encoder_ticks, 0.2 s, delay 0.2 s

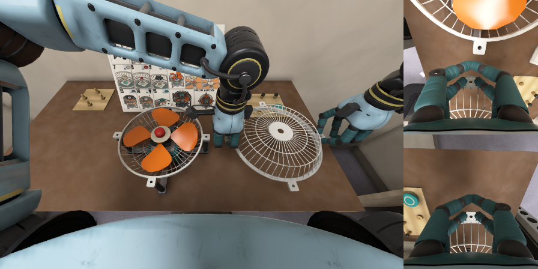R joints 128 95 -108 129 -80 108 34, 330 -368 116, 1 -1 -100, -100 -3 -1, 0, tips 19 -2 130, 19 6 130, -19 15 130, -19 -14 130. L joints 126 7 -103 106 -57 74 93, 320 -60 116, 0 -1 -100, 100 4 0, 0, tips 19 5 127, 19 -4 126, -19 -14 130, -19 15 130. Torso joints 579. Base. Head 0 57. Camera 122 -2 445, 54 0 -84, 0 -100 0
3510,3130,816,3518,1133,3272,2435,0,19,-2,130,19,6,130,-19,15,130,-19,-14,130,3486,2125,877,3256,1404,2885,3102,0,19,5,127,19,-4,126,-19,-14,130,-19,15,130,579,0,0,2048,2049,2700

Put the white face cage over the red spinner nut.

3578,2900,816,3545,1305,3201,2696,0,19,26,107,19,-35,91,-19,-28,97,-19,29,96,3532,2385,884,3406,1420,2976,3001,0,19,-15,112,19,27,100,-19,28,96,-19,-28,96,578,0,0,2048,2048,2699
